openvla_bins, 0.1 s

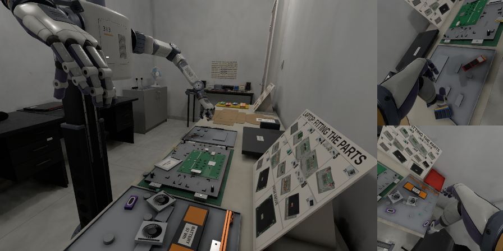R -183 -53 318, -3 95 30, 94 13 -32, 96, tips 15 -12 123, 21 106 124, 4 106 125, -13 107 122, -28 104 102. L 105 -31 1151, -5 96 26, -58 -24 78, 25, tips 16 -19 106, 16 -75 108, 6 -44 74, -10 -40 66, -22 -39 59. Base. Camera 380, 3 -95 -30

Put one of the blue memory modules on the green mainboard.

128 128 128 128 128 128 255 128 128 128 128 128 128 128 128 128 128 128 128 128 128 128 131 128 137 123 131 131 68 128 128 128 128 128 128 128 128 128 128 128 128 128 128 128 128 128 128
